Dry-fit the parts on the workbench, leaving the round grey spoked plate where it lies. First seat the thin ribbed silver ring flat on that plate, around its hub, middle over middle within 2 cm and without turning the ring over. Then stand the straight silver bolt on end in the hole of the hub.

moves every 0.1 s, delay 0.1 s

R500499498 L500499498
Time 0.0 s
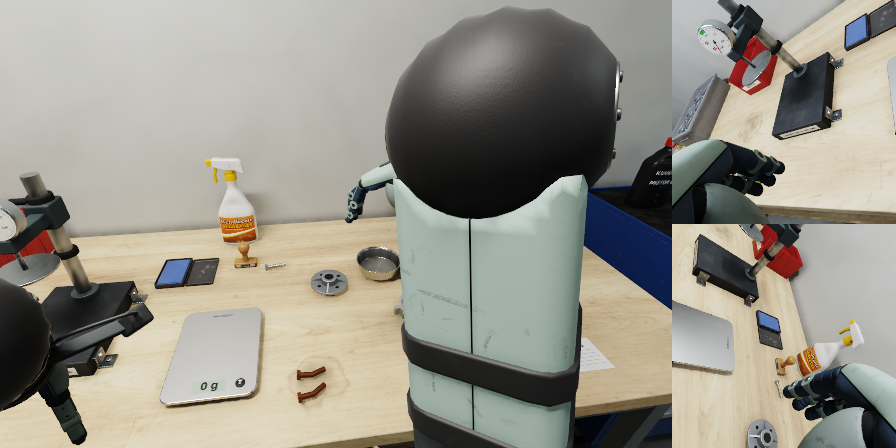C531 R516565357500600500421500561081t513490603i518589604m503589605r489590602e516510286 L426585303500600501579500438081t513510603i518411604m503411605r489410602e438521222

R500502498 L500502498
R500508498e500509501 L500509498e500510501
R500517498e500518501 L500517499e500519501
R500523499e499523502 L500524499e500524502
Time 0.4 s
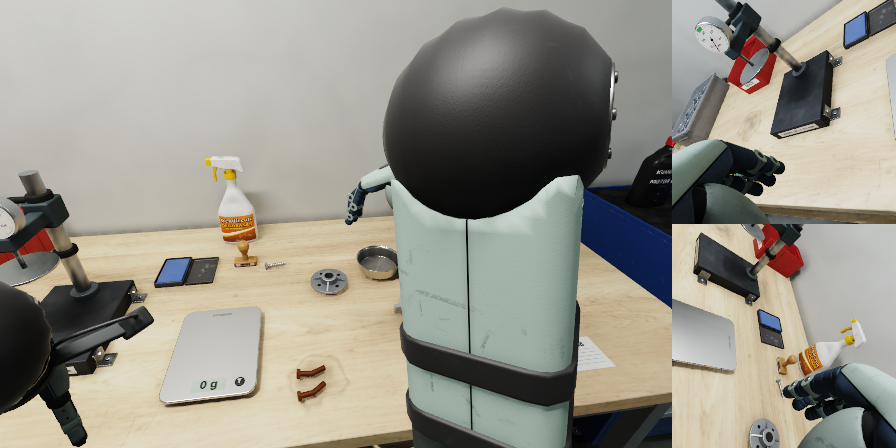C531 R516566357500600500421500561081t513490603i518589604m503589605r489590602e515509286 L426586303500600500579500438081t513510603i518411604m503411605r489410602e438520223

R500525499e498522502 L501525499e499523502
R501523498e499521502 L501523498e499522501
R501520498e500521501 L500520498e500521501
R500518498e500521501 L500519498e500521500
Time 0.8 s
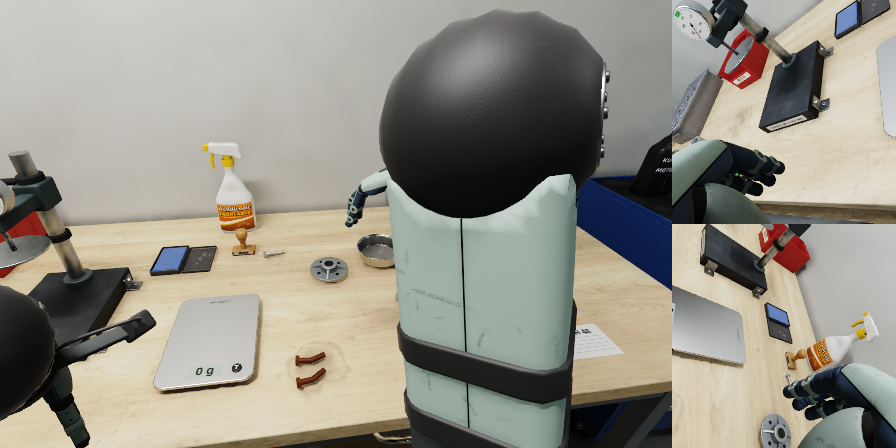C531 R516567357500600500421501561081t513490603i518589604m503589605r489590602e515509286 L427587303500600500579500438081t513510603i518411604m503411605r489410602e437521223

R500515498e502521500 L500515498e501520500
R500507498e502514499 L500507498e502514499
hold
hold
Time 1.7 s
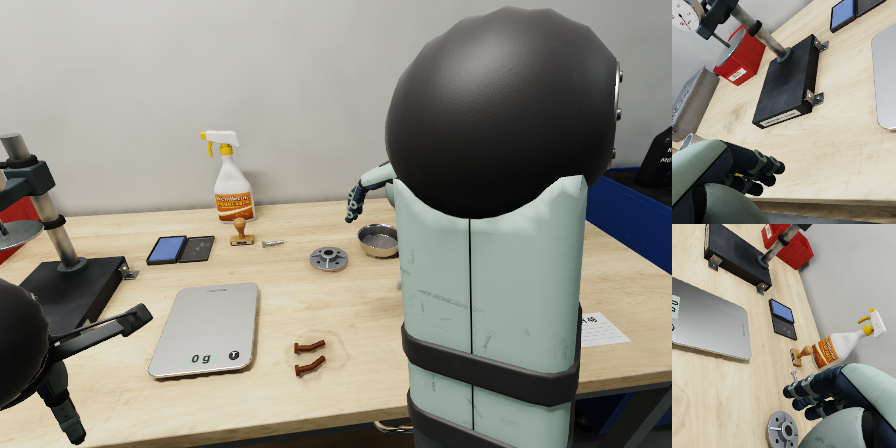C531 R516565357500600500421500561081t513490603i518589604m503589605r489590602e516510286 L426585303500600500579500438081t513510603i518411604m503411605r489410602e438521222

Rt499486492i500513492m500513492r500509495
Rt499484489i500517488m500515490r500516489
Rt500487489i500514489m500515489r500517488
Rt500492493i500510491m500510492
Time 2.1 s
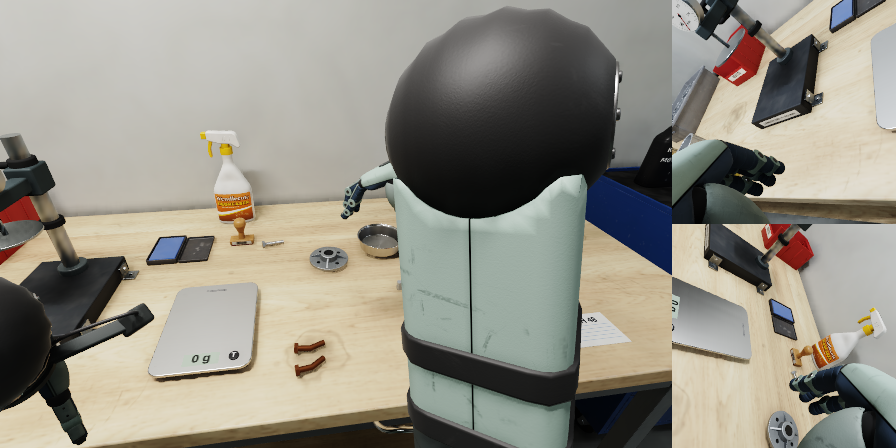C531 R516565357500600500421500561081t512477596i518600599m503601599r489598597e516510286 L427585303500600500579500438081t513510603i518411604m503411605r489410602e438521223

Ri500506493r500506495
Rt501498498i500502497
R501500499t501500500m500500501
R504505503i500499501m500499501
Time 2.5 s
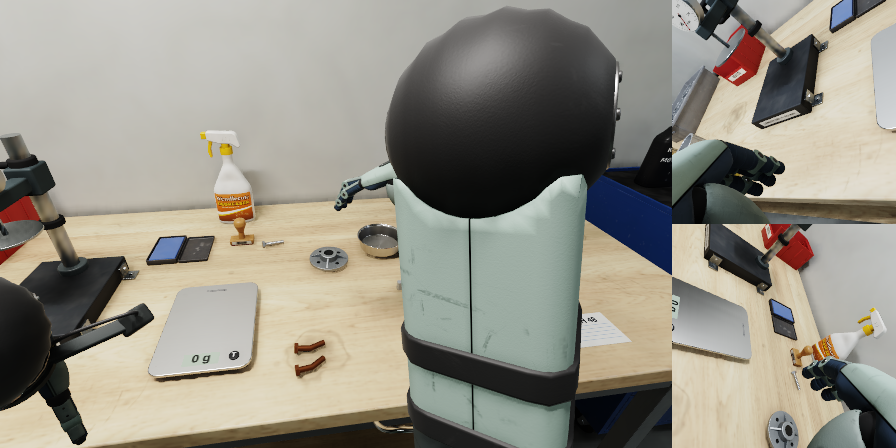C531 R516565357500600500421500561081t512469589i518611590m503611591r489610588e516510286 L427585303500600500579500438081t513510603i518411604m503411605r489410602e438521222

R509512509500501500500
R516522516500503500500
R521529522501504500500
R523532525501503500500
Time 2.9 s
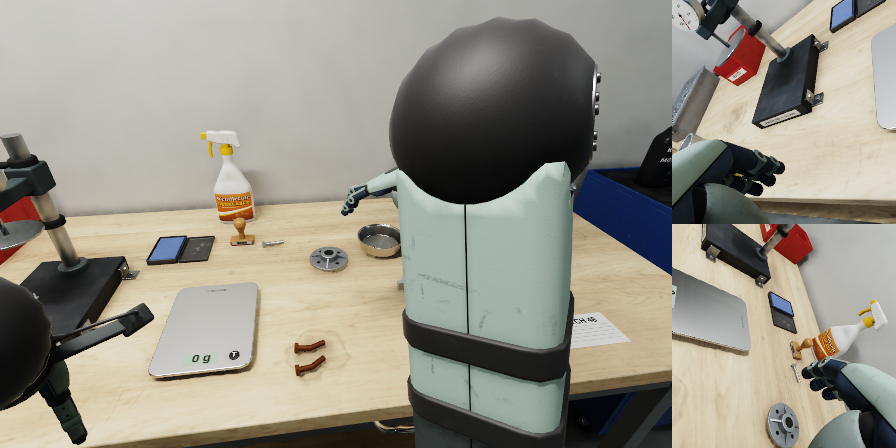C531 R521572363500600499423501564081t513470590i518610590m503610592r489611588e518512294 L427585303500600500579500438081t513510603i518411604m503411605r489410602e438521223

R523533526500503500500
R523534526500504500500
R524534526501504500500
R524533526501504500500
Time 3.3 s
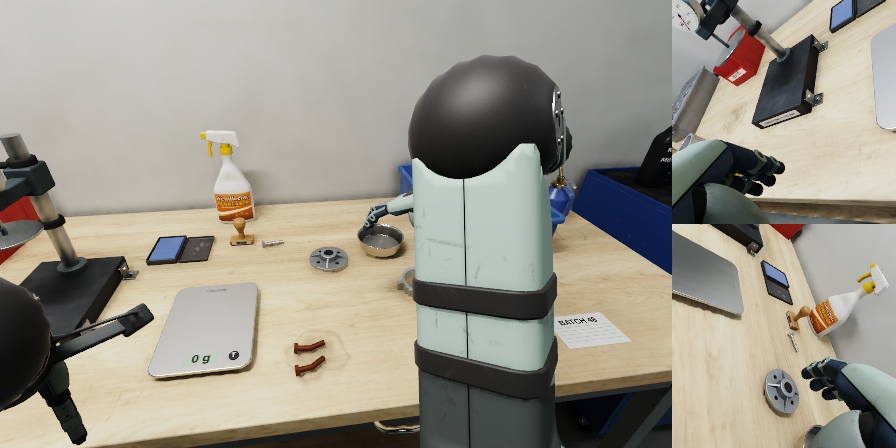C531 R529585373500600499426500567081t513470590i518610590m503610592r489611588e523516304 L426585303500600500579500438081t513510603i518411604m503411605r489410602e438521222

R524533526501504500500
R523533526501504500500
R523534526500504500500
R522530524500503500500
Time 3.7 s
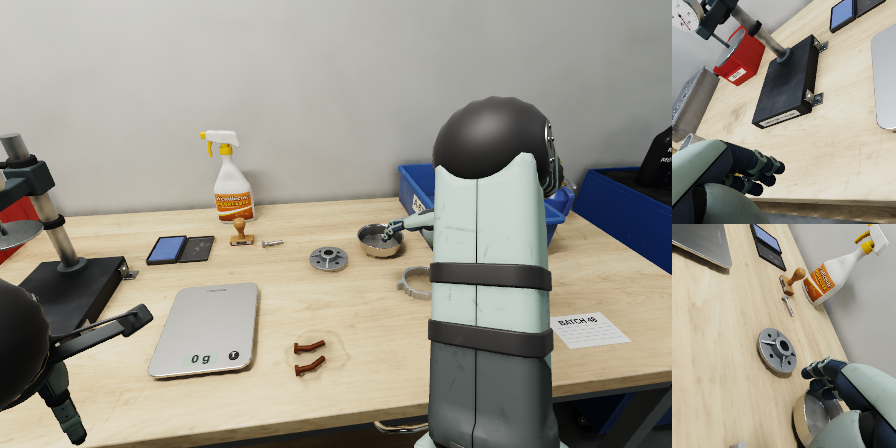C531 R541602386500600500430500572081t513470590i518610590m503610592r489611588e534527320 L426585303500600500579500438081t513510603i518411604m503411605r489410602e438521222

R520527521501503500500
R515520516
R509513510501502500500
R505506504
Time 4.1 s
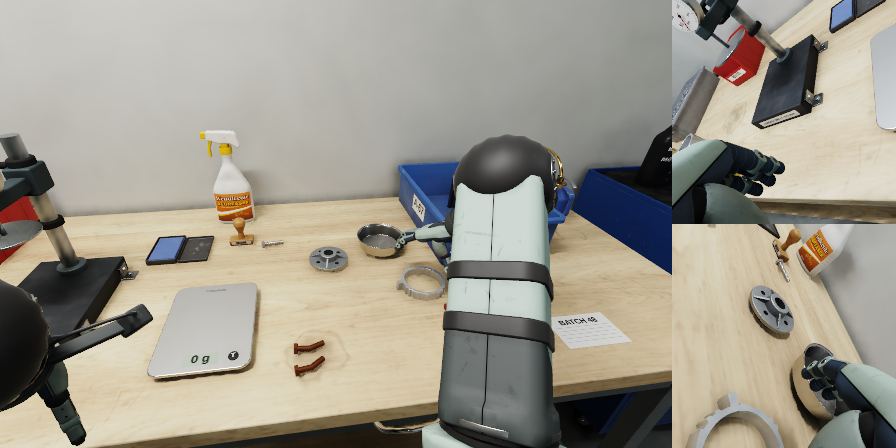C531 R548613394499600500433500574081t513470590i518610590m503610592r489611588e541536326 L426585303500600500579500438081t513510603i518411604m503411605r489410602e437521222

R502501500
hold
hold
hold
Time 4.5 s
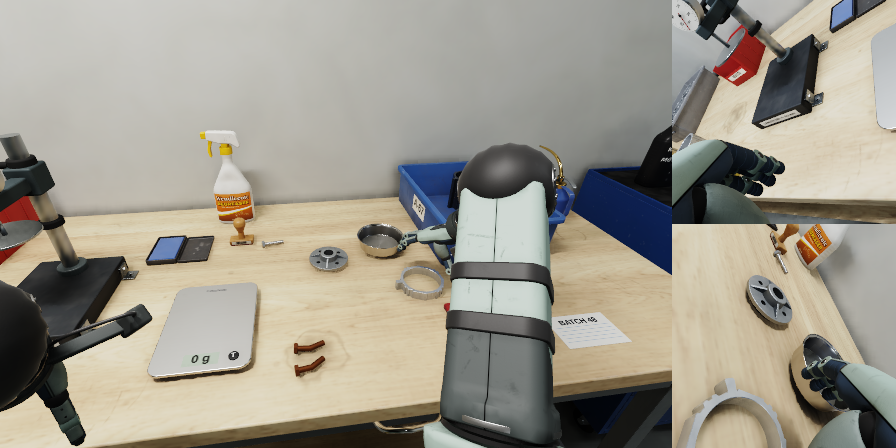C531 R549614395500600500434500575081t513470590i518610590m503610592r489611588e542536326 L426585303500600500579500438081t513510603i518411604m503411605r489410602e438521222

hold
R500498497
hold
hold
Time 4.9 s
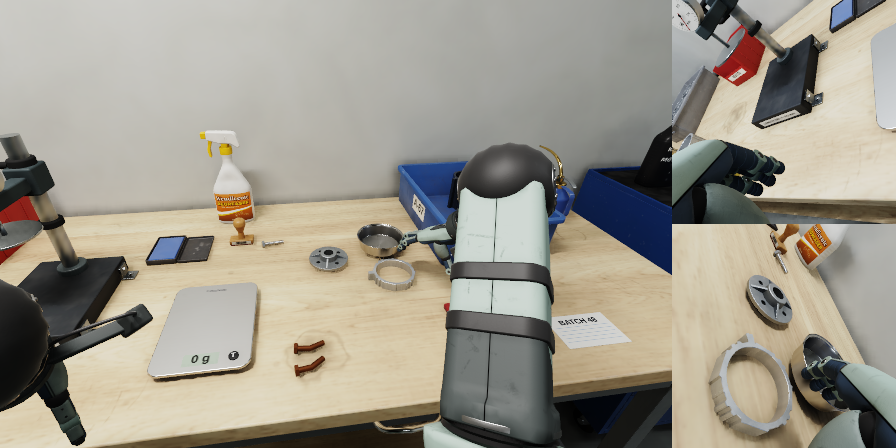C531 R549614395500600500434500575081t513470590i518610590m503610592r489611588e542536326 L426585303500600500579500438081t513510603i518411604m503411605r489410602e438521222

hold
R496499500500496500500
R491499503500491499500
R486500506500486499500
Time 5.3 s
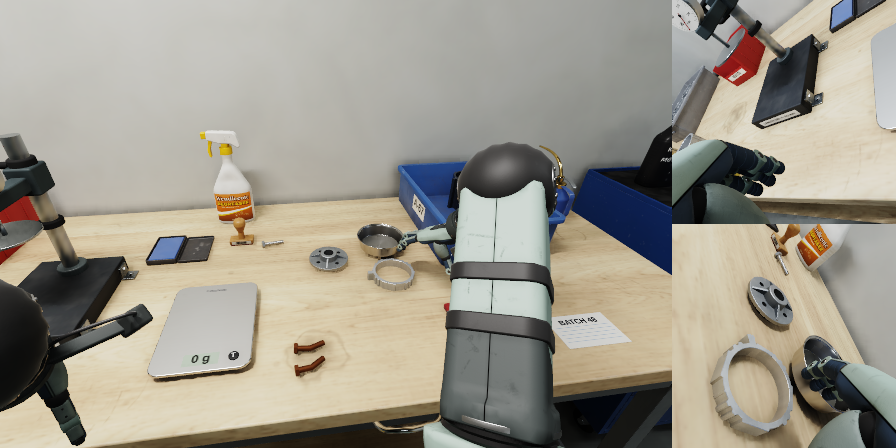C531 R548614395500600500432500573081t513470590i518610590m503610592r489611588e542536326 L426585303500600500579500438081t513510603i518411604m503411605r489410602e438521222

R482500507500483500500
R481500507500481501500
R480499507500481501500
R481499507500482500500
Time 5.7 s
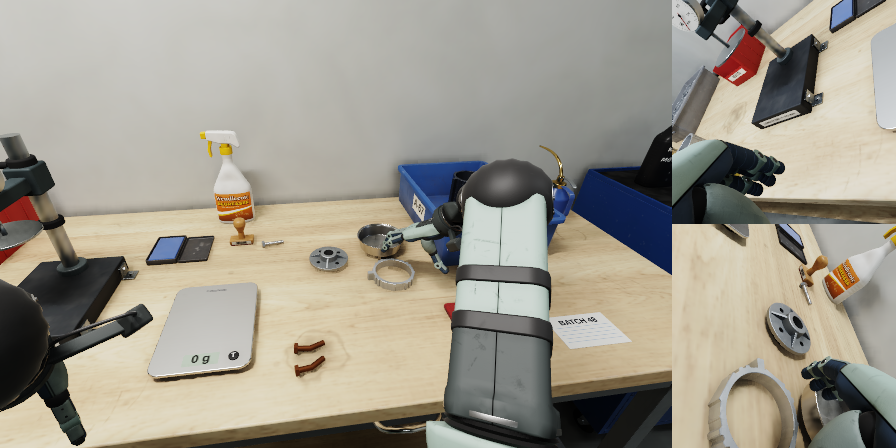C531 R542614399500600500416500555081t513470590i518610590m503610592r489611588e546543330 L426585303500600500579500438081t513510603i518411604m503411605r489410602e438521222

R483499506500484500500
R487499504500488500500
R492499502501492500500
hold
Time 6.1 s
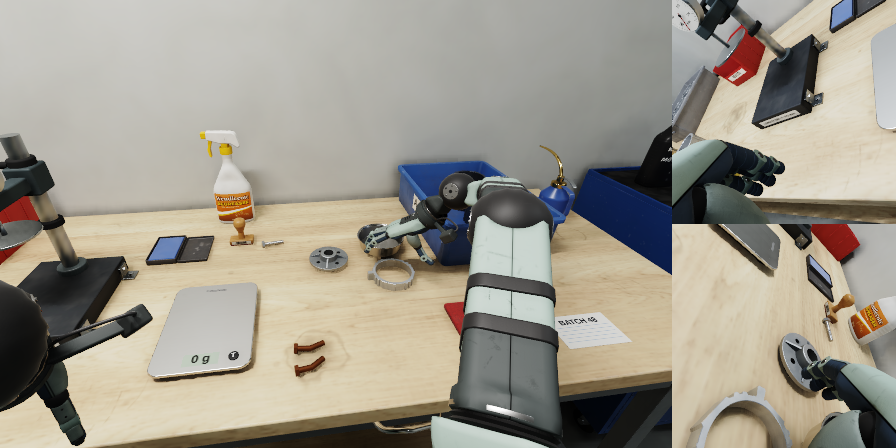C531 R535614402500600499406500534081t513470590i518610590m503610592r489611588e550553334 L426585303500600500579500438081t513510603i518411604m503411605r489410602e438521222

R499499498
hold
hold
R501507499t500501501i500497502m500498501r500498501
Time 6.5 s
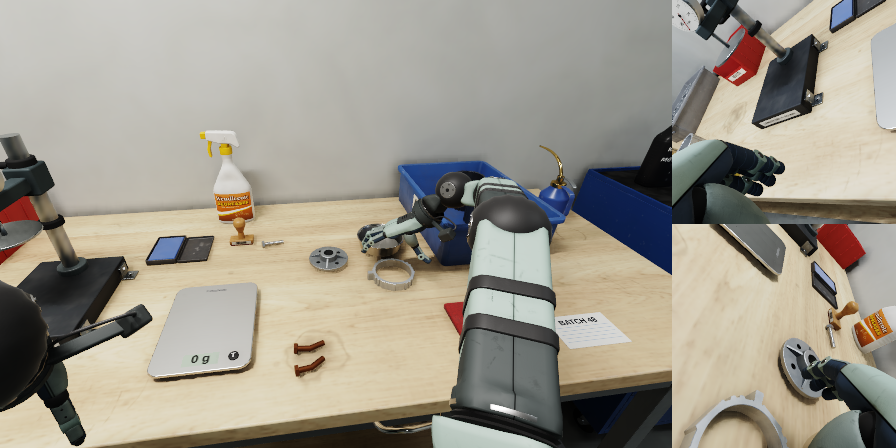C531 R534614403500600500405500531081t513470590i518610590m503610592r489611588e551554334 L426585303500600500579500438081t513510603i518411604m503411605r489410602e438521222

R501515499t500504504i500494505m500495504r500495504
R501519498
R500520498t500504503i500495504m500495504r500496504
R500517498t500502502m500496503r500496503
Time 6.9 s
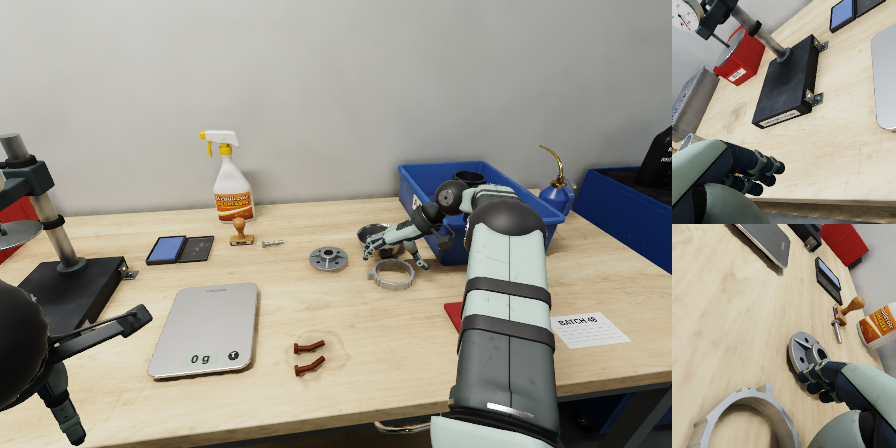C531 R534620403500600500405500531081t513472593i518605594m503606595r489607591e550556335 L426585303500600500579500438081t513510603i518411604m503411605r489410602e438521222

R500512498t500502501
R500505498t500502501m500499501
Rt500500499i500498501r500499501
Rt500504502i500496502m500498501
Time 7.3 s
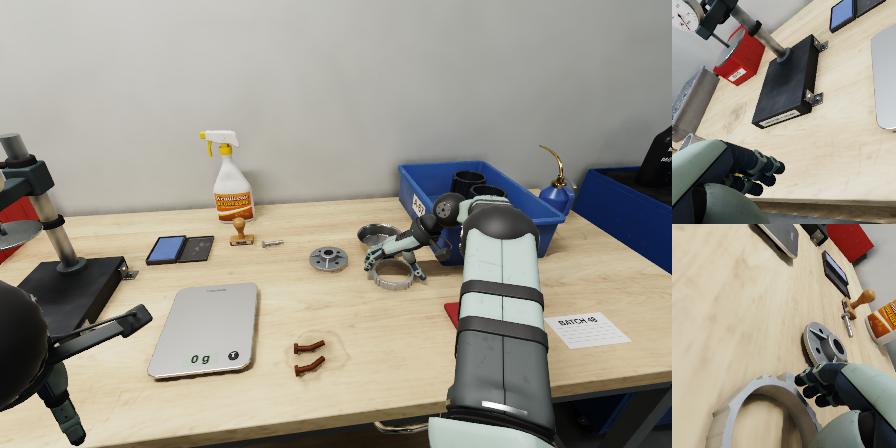C531 R534625403500600500405500531081t513475594i517602596m503602598r489603594e550559336 L426585303500600500579500438081t513510603i518411604m503411605r489410602e438521222

Rt500500501i501500500m501500500
Rt500499500i500499500m500499500
Rt500504502i500497501m500498500
Rt499500500i500497502m500497502r500497502
Rt500503502i500498502m500496503r500495503
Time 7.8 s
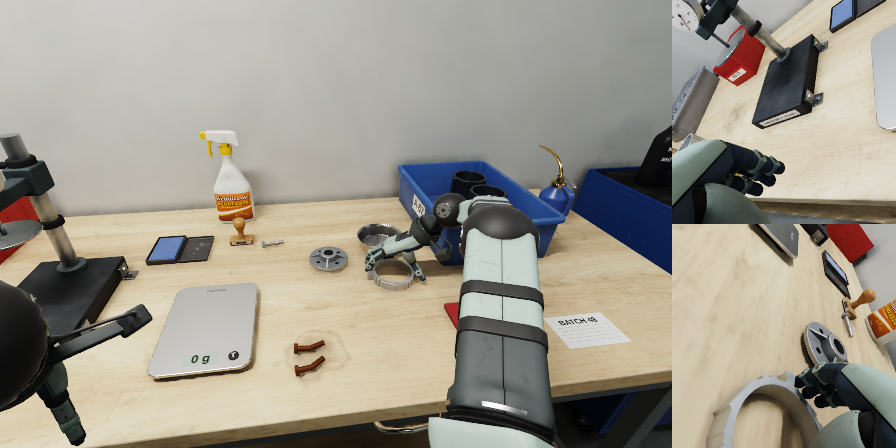C531 R534625403500600500405500531081t513478596i518598598m503600598r490602595e549559336 L426585303500600500579500438081t513510603i518411604m503411605r489410602e438521222

Rt500504503i500498502m500497503r500495503
Rt500504503i500496503m500496503r500495503
Rt500504502i500495503m500495503r500496503
Rt500503501i500494503m500495503r500496503
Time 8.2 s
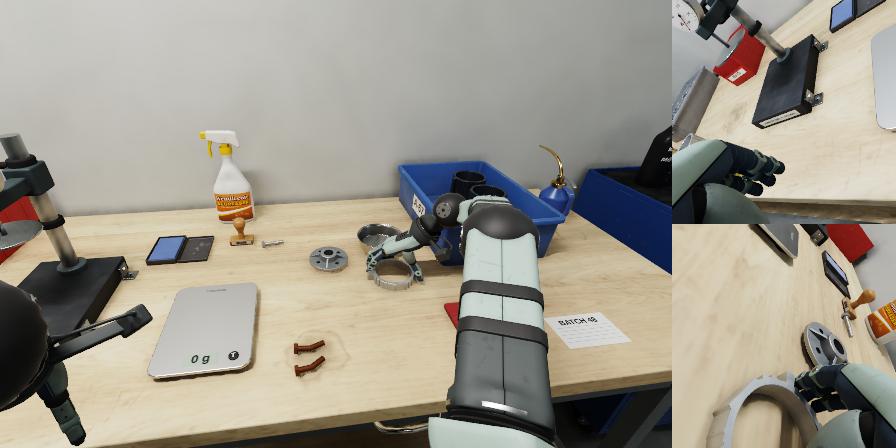C531 R534625403500600500405500531081t513481599i518596601m504596602r490596598e550559336 L426585303500600500579500438081t513510603i518411604m503411605r489410602e438521222

Rt500503501i500499500m500495503r500495503
Rt500502501i500501499m500495502r500494502
Rt500503502m500495501r500494501
Rt500503502m500499500r500495501
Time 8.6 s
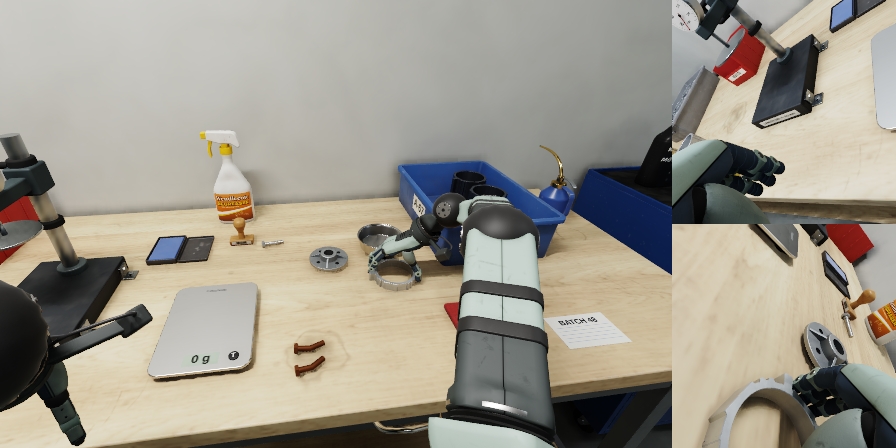C531 R534625403500600500405500531081t513485600i518594601m504590605r490590602e550559336 L426585303500600500579500438081t513510603i518411604m503411605r489410602e438521222

Rt500503501i500499501m500499501r500499501
Rt500512503i500494503m500496501r500498501
Rt500520504i500489504m500493501r500497501
Rt500521504i500489503m500491501r500496501
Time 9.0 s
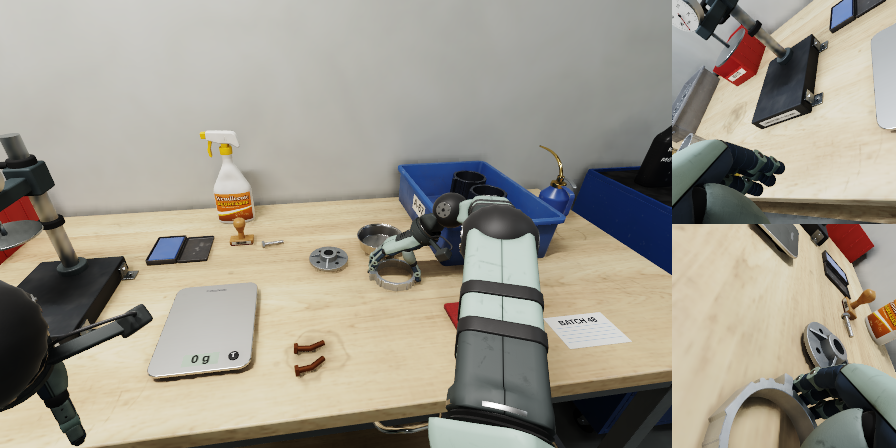C531 R534625403500600500405500531081t513486601i518593602m503590605r490589602e549559336 L426585303500600500579500438081t513510603i518411604m503411605r489410602e438521222

Rt500521504i500487504m500489501
Rt499521503i500488503r500495501
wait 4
R500497498
R500491498
R500483498
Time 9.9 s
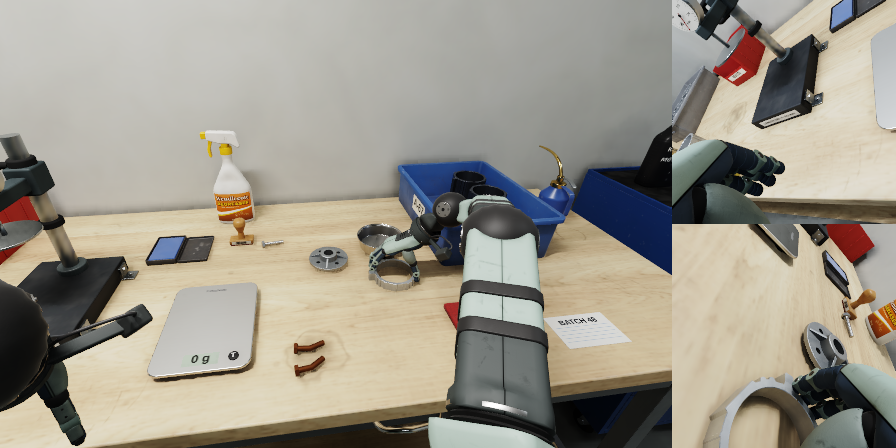C531 R534625403500600500405500531081t513489602i518591602m503590605r489590602e549558336 L426585303500600500579500438081t513510603i518411604m503411605r489410602e438521222

R499475498t497519503m501488501r501494502
R499474497
R500480497
R501488498
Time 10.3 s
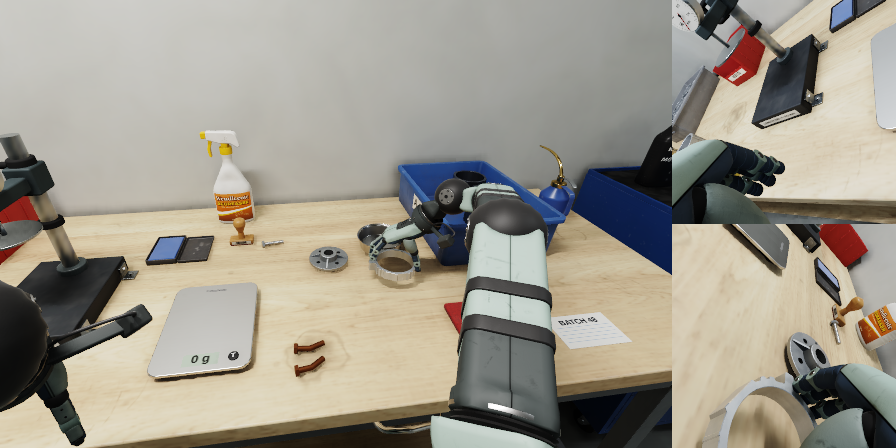C531 R534617403500600500405500531081t514488603i518592602m504590605r490590602e550555335 L426585303500600500579500438081t513510603i518411604m503411605r489410602e437521222

R500494498t496520503m500488501r501495501
R500498498
hold
hold
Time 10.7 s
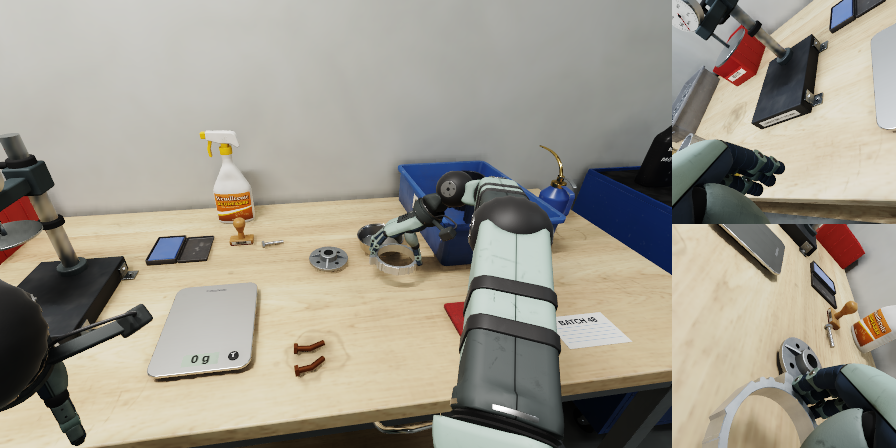C531 R534614403500600500405500531081t512488602i518591602m504590605r490590602e551554334 L426585303500600500579500438081t513510603i518411604m503411605r489410602e438521222

hold
hold
R499499497t499519503
hold
hold
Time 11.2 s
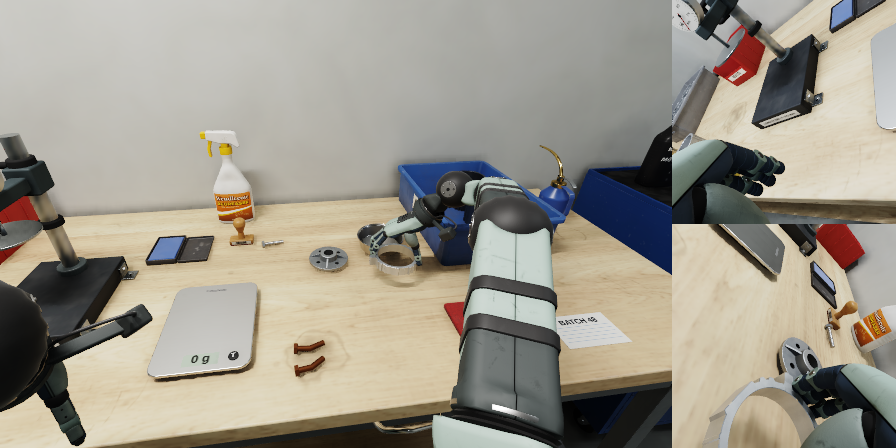C531 R534614403500600500405500531081t512488602i518591602m504590605r490590602e551554334 L426585303500600500579500438081t513510603i518411604m503411605r489410602e437521222

hold
R498489498
R492480500500501500500
R477482506500503500500
R461490512500505500500
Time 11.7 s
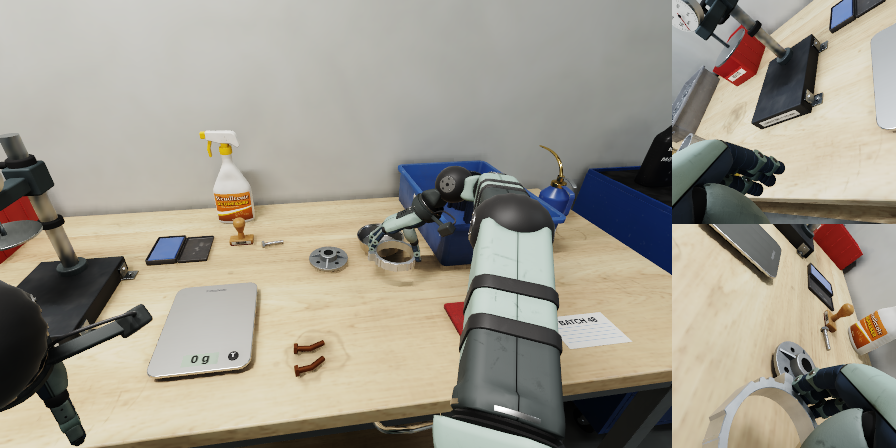C531 R532610403500600500405500532081t512488602i518591602m504590605r490590602e550553334 L426585303500600500579500438081t513510603i518411604m503411605r489410602e437521222

R453496516500506500500
R452498516500506500500
R452499516501506500500
R454500515501506501500 L501499498
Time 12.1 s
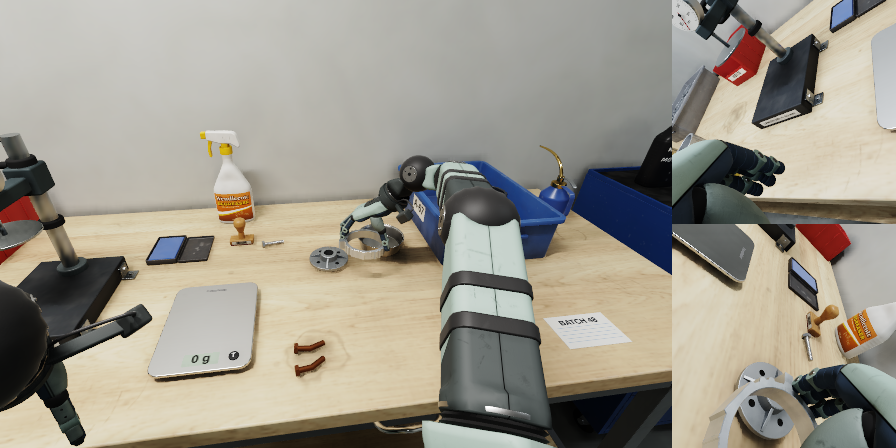C531 R515608410500600499408501539081t512488602i518591602m504590605r490590602e541553336 L426585303500600500579500438081t513510603i518411604m503411605r489410602e438521222

R460506512501505501500t499518503r499494502
R469513509500504500500
R483516505500503500500
R494515501
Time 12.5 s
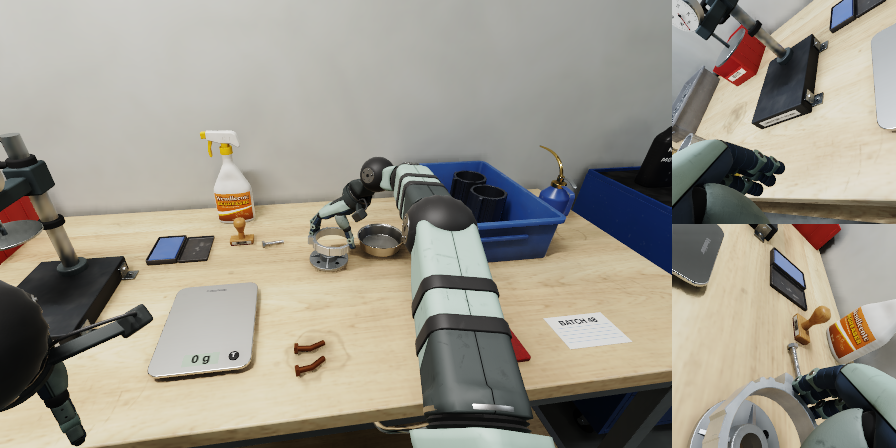C531 R498611417500600500411501546081t513488602i518591602m504590605r489590602e531558340 L426585303500600500579500438081t513510603i518411604m503411605r489410602e438521222

R500508498
hold
hold
hold
